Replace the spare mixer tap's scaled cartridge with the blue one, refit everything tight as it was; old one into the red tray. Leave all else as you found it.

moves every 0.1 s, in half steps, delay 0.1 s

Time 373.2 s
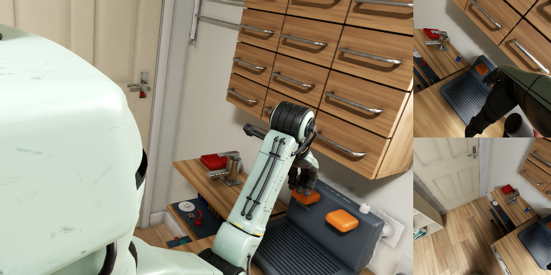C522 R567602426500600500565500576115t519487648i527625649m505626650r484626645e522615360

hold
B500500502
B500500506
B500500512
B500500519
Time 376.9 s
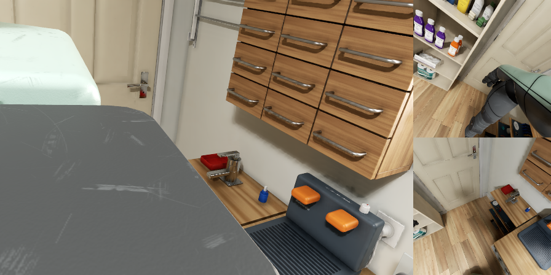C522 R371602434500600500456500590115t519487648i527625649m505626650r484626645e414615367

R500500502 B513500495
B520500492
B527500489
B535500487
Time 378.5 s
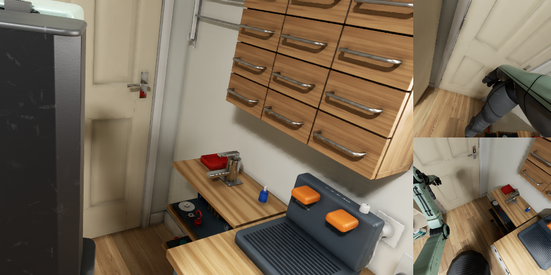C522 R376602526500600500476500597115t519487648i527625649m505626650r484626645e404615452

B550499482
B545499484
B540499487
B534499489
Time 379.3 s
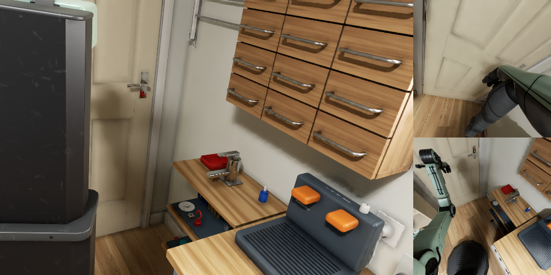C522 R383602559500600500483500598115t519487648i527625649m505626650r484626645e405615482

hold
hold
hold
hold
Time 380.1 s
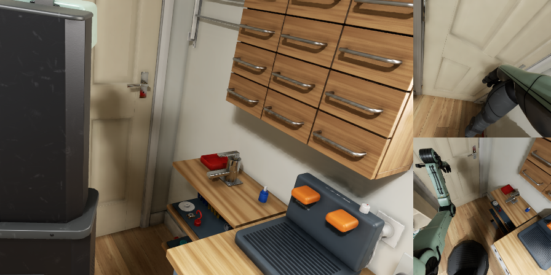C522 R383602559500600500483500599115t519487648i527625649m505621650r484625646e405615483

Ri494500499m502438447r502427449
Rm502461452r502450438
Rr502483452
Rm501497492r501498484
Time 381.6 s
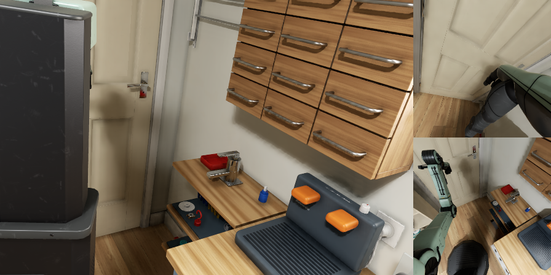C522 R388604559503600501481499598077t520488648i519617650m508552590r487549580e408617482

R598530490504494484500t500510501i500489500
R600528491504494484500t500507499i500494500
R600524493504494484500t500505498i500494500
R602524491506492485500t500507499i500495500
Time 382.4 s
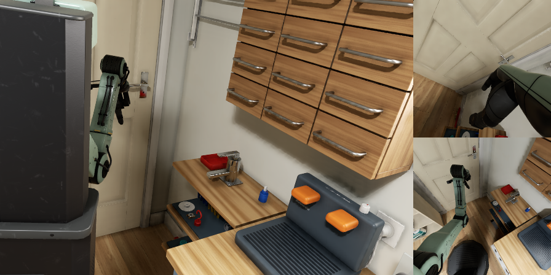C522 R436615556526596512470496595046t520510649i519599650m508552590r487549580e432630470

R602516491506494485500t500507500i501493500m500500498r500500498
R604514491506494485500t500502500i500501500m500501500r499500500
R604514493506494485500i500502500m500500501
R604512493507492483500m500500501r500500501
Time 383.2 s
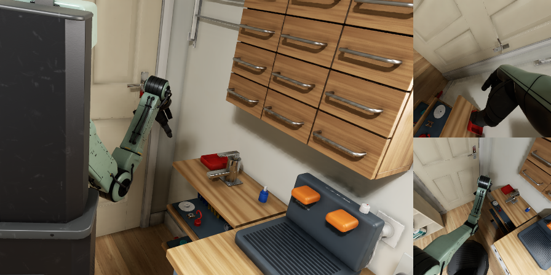C522 R481620553544586524459496591043t520513649i520598650m508553590r487549580e449633461

R604508495507494483500
R604506495506494485500
R604506495506492485500
R604506495506492485500
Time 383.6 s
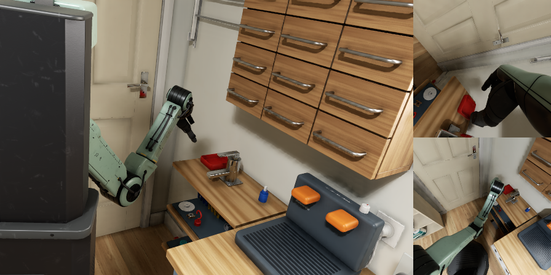C522 R507622553554579531453497588043t520513649i520598650m508553590r487549580e461632457

R606506497507494483500
R605506499509494483500
R599512501506494485500
R590518503506494487500
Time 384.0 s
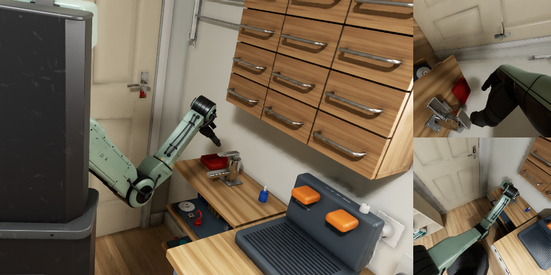C522 R531623552561570538448499586043t520513649i520598650m508553590r487549580e470629454

R568524508506496489500
R543526510503498492500
R519516509
hold
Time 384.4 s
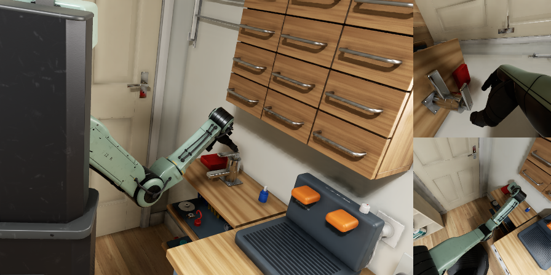C522 R544628554564565541446500584043t520513649i520598650m508553590r487549580e473627454

R498500500500500498500
hold
R502502502t500503500i500498500
R513518508t500506500i500495500
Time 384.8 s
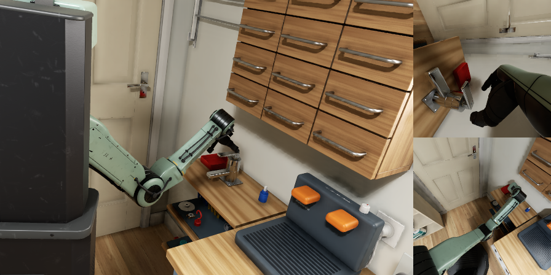C522 R545628554564564541446501584043t520513649i520598650m508553590r487549580e473627454

R522534513t500509500i500491500
R524538516t500511500i500490500
R520530513502498500500t500511500i500489500
R515522508t500510500i501489500
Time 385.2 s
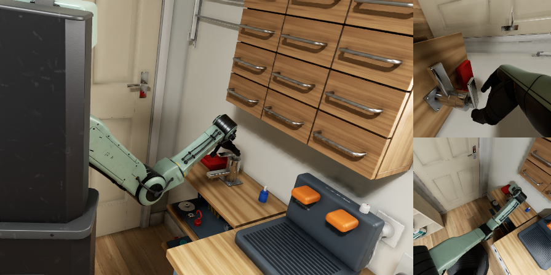C522 R550635558564564541446500584028t520523649i520589650m508552590r487549580e475626454

R509514505t500509500i501488500
R504506503t500509500i501488500
Rt500510500i500495500
Rt500503500
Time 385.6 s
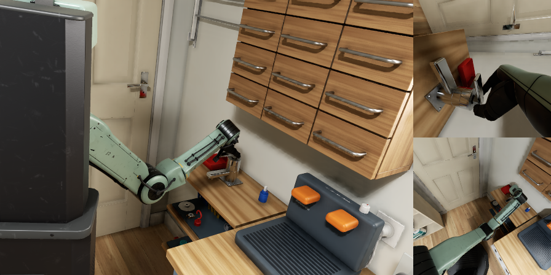C522 R551638559564564542445500583011t520534649i521576651m508552590r487549580e476625455

R500500500t500505498i501492497m500500499r500500499
Rt501511496i503485495m500500496r500500496
Rt501516494i503480493
Ri503482494m500500496r500500496
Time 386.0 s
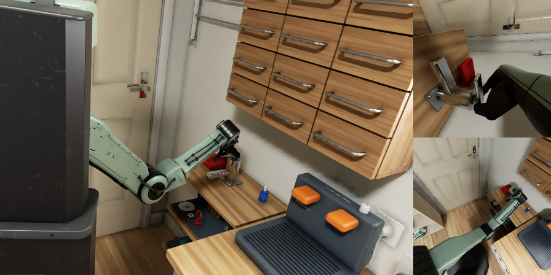C522 R551638559564564542445500584010t520535648i521575650m508553586r487549576e476625455

Rt502518495i503481494m500500496r500500497
R498496500m500500496r500500497
R498492500m500500496r500500497
R500488500m500500496r500501497
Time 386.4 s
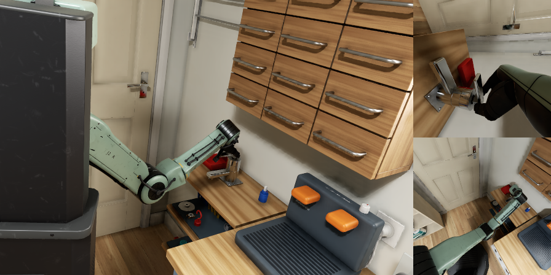C522 R551638559564564542445500583010t520535648i521574650m508553582r487549573e476625455

R500482498
R498470498t500518495m500500497r500501497
R498466498m500500497r500501497
R498484500
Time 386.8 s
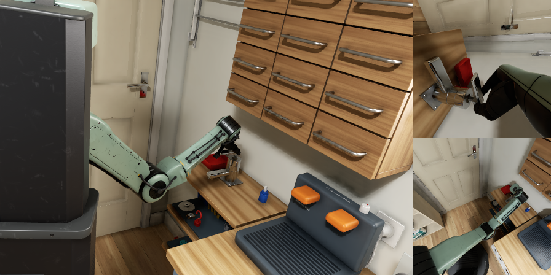C522 R551632559564564543445500583010t520535648i521574650m508553578r487550569e477624456

R500496500m500501498r500501498
hold
hold
hold
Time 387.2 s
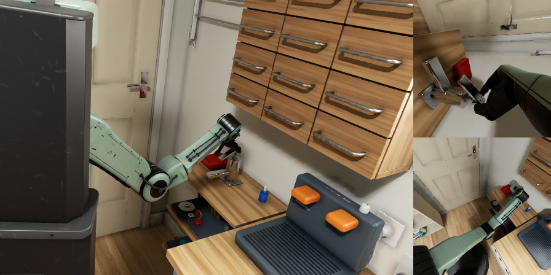C522 R551632559564564542445500584010t519535648i521574650m508554576r487551567e477624456

hold
R497494492
R495492479497498504500
R496506457495496507500
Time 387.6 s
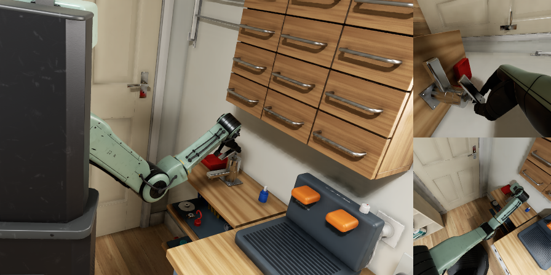C522 R551631557563565542444500583010t519535648i521574650m508554576r487551567e477624455

R501526439494496511500
R512548435494494513500
R523560441492492515500t503518495r500501500
R530572450490492515500
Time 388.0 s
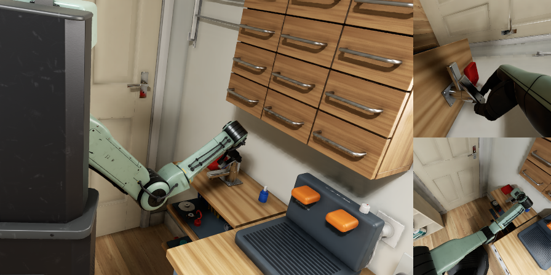C522 R552639545556571542441499581010t519535648i521574650m508554576r487551567e478627449

R536574461492494515500
R539574469492494515500
R540568478492494513500
R530558486492496511500
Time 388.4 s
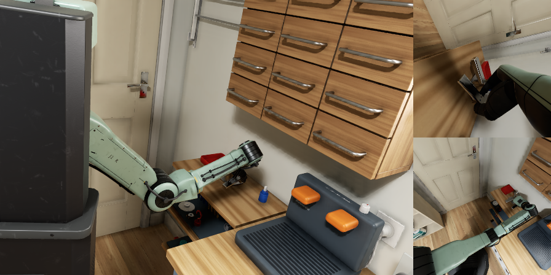C522 R561658536545580539437497577010t520535648i521574650m508554576r487552567e487622446

R521544493495498507500
R511532496
R502522498
R498510500500500500500
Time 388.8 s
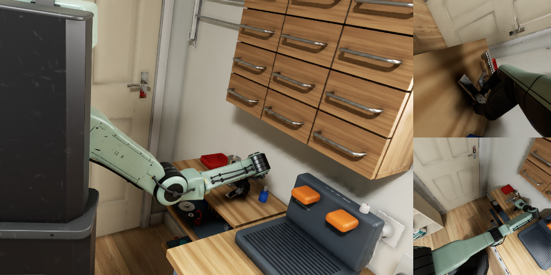C522 R564666535541583538436497577010t520535648i521574650m508554576r487552567e490619447

hold
hold
R500500500500498500500t501509498i501491498
Rt500499500i500499500
Ri500501500
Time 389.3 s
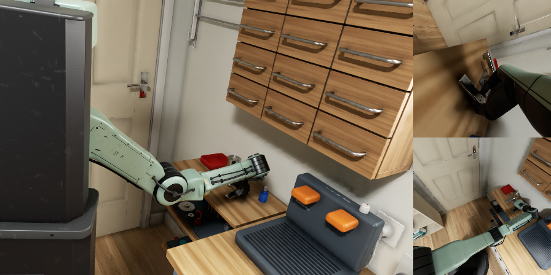C522 R564666535541583539435496576011t520534648i521574650m508554576r487552567e490618447

hold
Rt500500499i500501500
R498498498500502500500t500499500
R491484493500504498500t500495500i499505500m500500501r500500501
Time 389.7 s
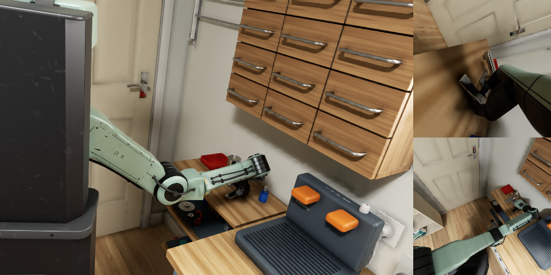C522 R564666535541583539435496576013t520533648i521576650m508554576r487552567e490618447

R480470485500506498500t500491500i498511499m500501504r500498505
R470464487501510494500t500490500i499513499m500500506r500499506
R464462495501516490500t500489500i499512500m500499509r500499506
R460462498501518490500t500489500i500511500m500498509r500499506
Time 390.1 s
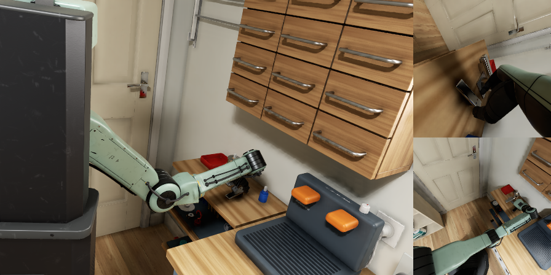C522 R559659533546581536441498580028t520523648i520588649m508554581r487550572e482628443

R454458509504522488500t500489500i500511500m500499506r500499505
R448452523504528484500t500489500i500511500m500500504r500498505
R446450538505532482500t500489500i500511500r500499503
R452450553505532482500t500488500i500511500
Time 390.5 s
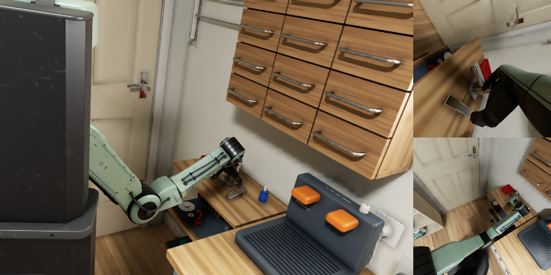C522 R549649535560575528457501590048t519510648i520601650m508553589r487549579e468636443

R464454567505532482500t500488500i500511500
R479460576505532482500i500509500
R493468578505530482500t500496500i500505500
R503476575505528482500
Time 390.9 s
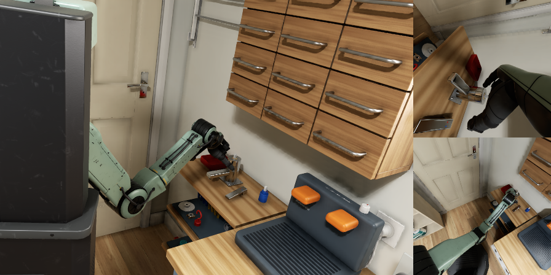C522 R543640547573567515478501598066t519498648i520613650m508553589r487548580e462635450

R512492556504520486500
R515506533501512490500
R514510514
hold
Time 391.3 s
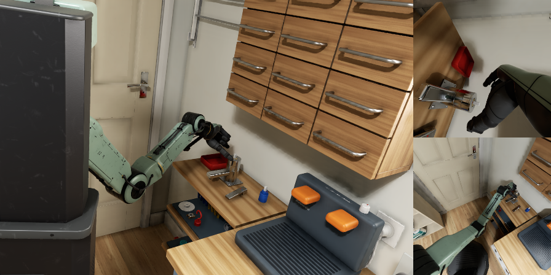C522 R545637559581559504495501600068t519497648i520615650m508553590r487548580e460631460

R502502500
hold
Rt500502500i500499500
R508510499t500505500i500495500
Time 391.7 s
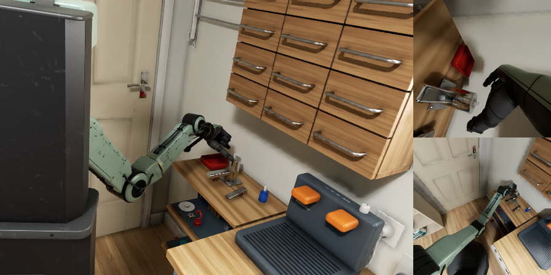C522 R546638560581558504494501600068t519497648i520615650m508553590r487548580e460630460

R520524499502500500500t500508500i500492500
R524530500t500510500i500490500
R522530501t500511500i500490500
R518522503t500512500i500489500
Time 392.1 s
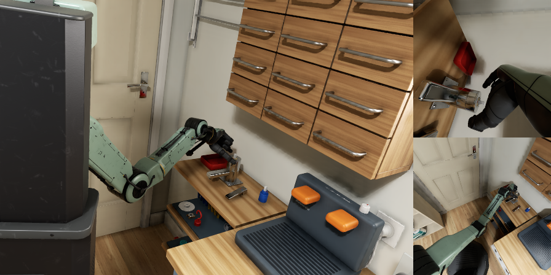C522 R550643560581559504495500600057t520504648i520607650m508553590r487548580e462630459

R512514500t500512500i500489500
R506508499t500511500i500489500
Rt500509500i500494500
Rt500497500i500495500
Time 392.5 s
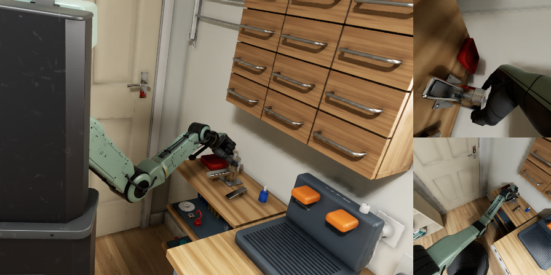C522 R553646560581559505495500600037t519518649i520594650m508553590r487548580e463630459

Rt501505499i501493499m500500499
Rt501518497i502480496m500500496r500500497
Rt502532493i504470492r500500496
R498498500t503534493i505468492m500500496
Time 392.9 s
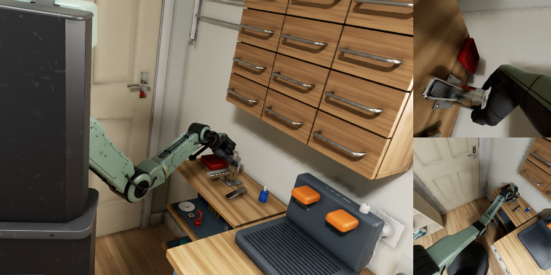C522 R553646560581559505495500600034t519519648i519590649m508553587r487549578e463630459

R498494500t503535492i505467491m500500496r500500497
R498490500i505466491m500500496r500500497
R498486500m500500496r500500497
R498470500i504467491m500500496r500500497
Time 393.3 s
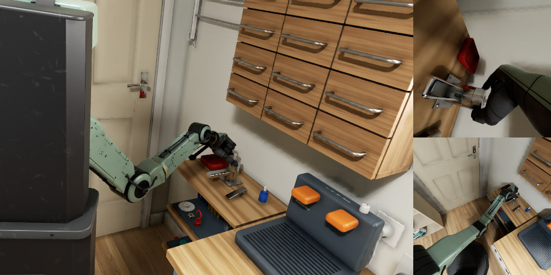C522 R553646560581559504495500600033t520520649i520590650m508553583r487549574e463630459

R498460500t502533492i504468491r500501497
R500454500t502532493i504470492m500500497r500501497
R500456500t502530493i505471493m500501497r500501497
R502468500t502528494i505473494
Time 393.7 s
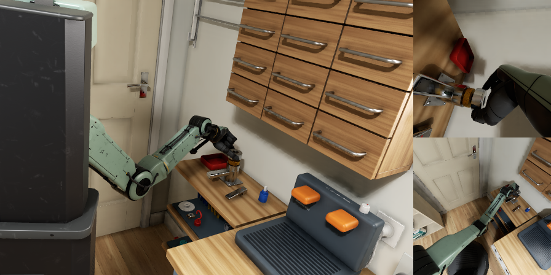C522 R552638560581558505494500600033t520519649i519590649m508553579r487549571e464628461

R500486500t502527494i504474494m500501498r500501498
Rt502527495r500502499
hold
Rt502528494i503473494r500501499
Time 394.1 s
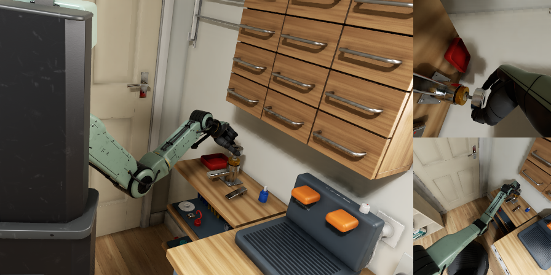C522 R553634560581559505494500600034t520519649i520590650m508554576r487551568e465627462

R494494499
R484484500
R461490502
R435508502500502500500
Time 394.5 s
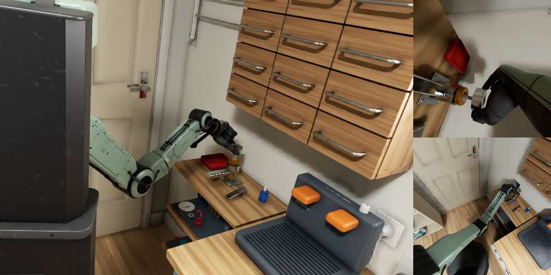C522 R550632560581559505494499600034t520519649i519590650m508554576r487552567e463628462

R420530504
R420548504
R426564505500502498500
R435574504
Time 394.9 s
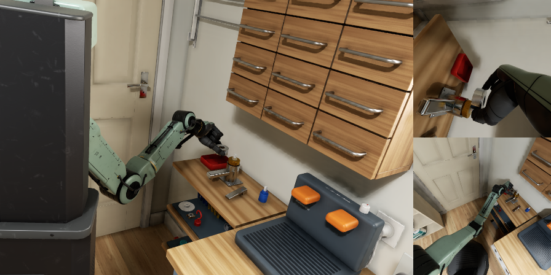C522 R535638561581559504495499600034t520519649i519590650m508554576r487552567e455633459

R443582502
R455584501
R469578502
R482564501
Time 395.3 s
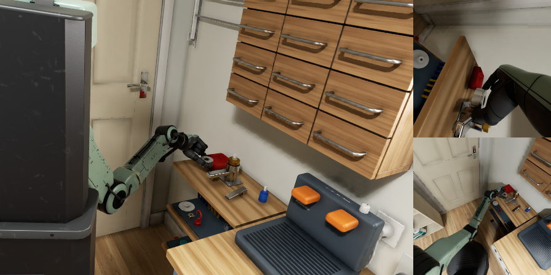C522 R522658562581558504496499600034t520519649i519590650m508554576r487552567e445640452

R492548501
R498534500
R500518500
R500506500
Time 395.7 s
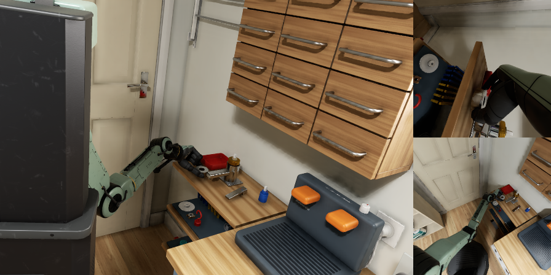C522 R520667562581558504496499600034t520519649i519590650m508554576r487552567e444641451

hold
hold
Rt501519497i502481497
R500500500502498500500t501506499i501494499
Rt500499500i500501500
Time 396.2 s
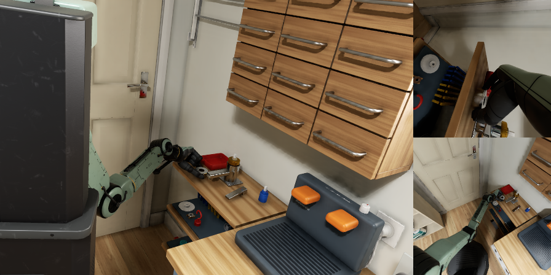C522 R520668562581558505495499600034t519519648i519591650m508554576r487552567e444641450

hold
Rt500499500
R500500500500502500500i500501500
Rt500497500i500503500
R498498500t501494500i501507500m500499505r500498504
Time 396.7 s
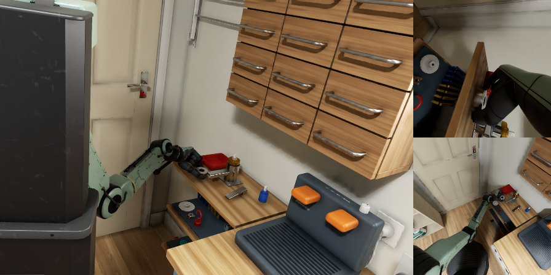C522 R520668562581558504496498600038t519517648i519593650m508554576r487552567e444641450

R490488501t501491500i500510500m500499507r500497507
R484478500t501491500i500511500m500500507r500497508
R492468501500506500500t500491500i500511500m500500507r500499507
R504460503500512500500t500492500i500509500m500500506r500500506
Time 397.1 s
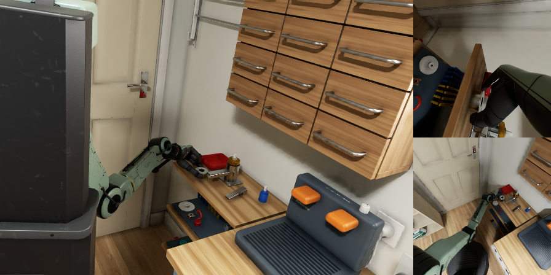C522 R518665562581558504496499600052t520508648i519604650m508553583r487548575e443641451

R521442505500518500500i500505500m500499505
R537432508498524502500m500499503
R551426510498528502500
R559428511500528502500
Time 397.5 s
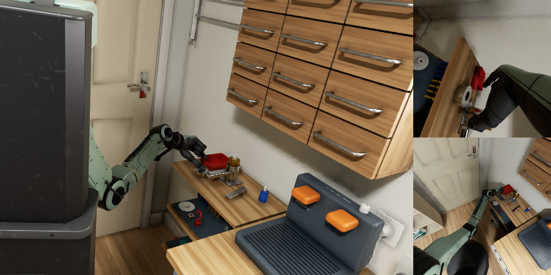C522 R524651563581559491512499599061t519501648i519611650m508552589r487549579e447634461

R565436510500528502500
R570444508500528502500
R568460506500524502500
R560476505500520502500
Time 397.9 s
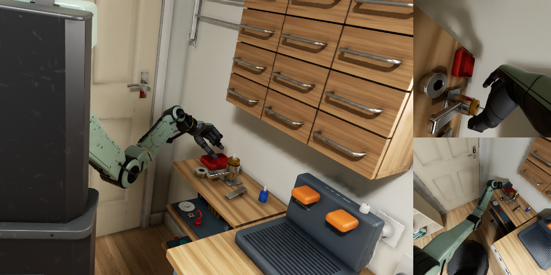C522 R537639564577560476530500595062t519501648i519611650m508552589r487549579e454624472

R544496501500514500500
R529510498500506500500
R512512498
hold
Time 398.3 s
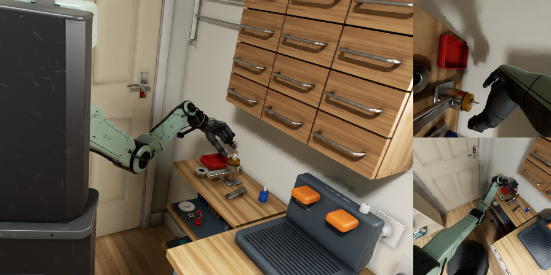C522 R547638564573560467541500591062t519501648i519611650m508552589r487549579e459616478

hold
hold
R509516493t500503500i500499500
R520530489t500507500i500495500
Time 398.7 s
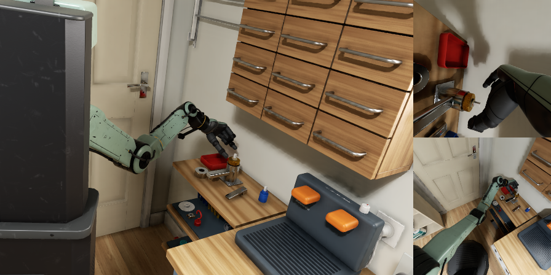C522 R547638564573560467541500591062t519501648i519611650m508552589r487549579e459616477

R522532489t500510500i500492500
R517526492500500498500t500511500i500489500
R513520494t500511500i500489500
R509514495t500511500i500489500
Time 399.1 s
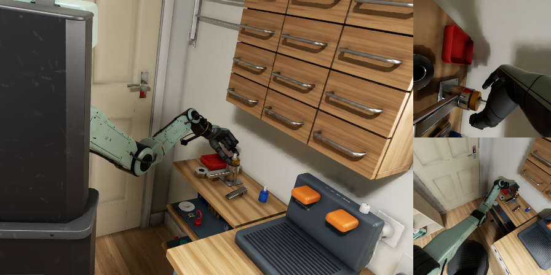C522 R552645561573560467541500591046t519512648i519601650m508552589r487549579e461617475

R505506497502500500500t500511500i500489500
Rt500509500i500489500
Rt500509500i501489500
Rt500498500i500496500
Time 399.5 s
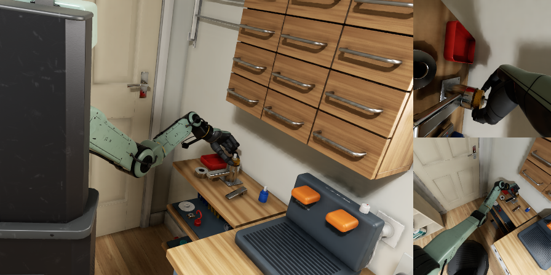C522 R553646561573560468541499591030t519522649i519589650m508552589r487549579e461618475

Rt501510498i502488497m500500499r500500499
Rt502523495i503476494m500500496r500500496
R498500500500492500500t503534491i505467490
R496500497500484500500m500500496r500500496
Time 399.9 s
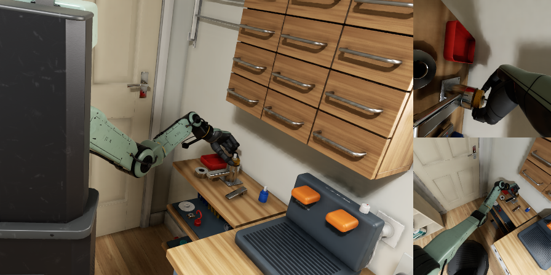C522 R553646561573560468540499592027t519523648i519586650m508552587r487549577e462618475

R497500495500474500500t503535490i506466489m500500496r500500497
R497500495500466500500m500500496r500500497
R497500493500462500500m500500496r500500497
R497500493500462500500t503534491m500500496r500501497
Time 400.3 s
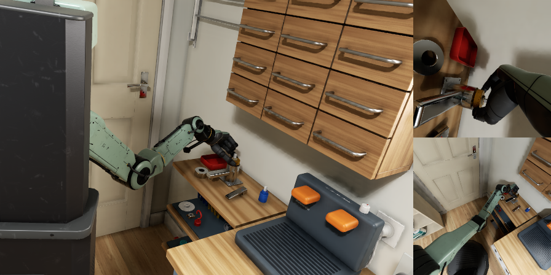C522 R553646560579560485520499598026t519524648i520586650m508552582r487549573e462624468

R495500495500464500500
R497500493498464500500m500501497r500501497
R497500492498462502500
R497500492500462502500
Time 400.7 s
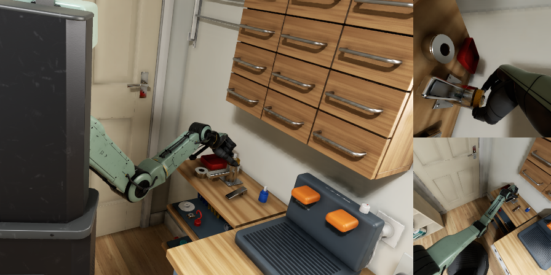C522 R553646560580560510488500599027t519524648i520586650m508553577r487550569e464630458

R499500492500464502500m500501498r500502498
R499500494498466500500
R497500495498478500500
R496500497500492502500
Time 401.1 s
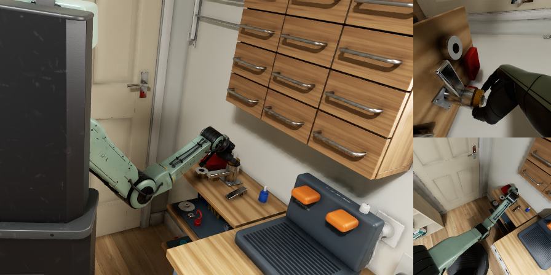C522 R553646560576559528466500594027t520524648i520586650m508554575r487552567e467630454

hold
hold
R498498500494500515500t503526494i503474493
R500494500487500530500t501509499i501491499
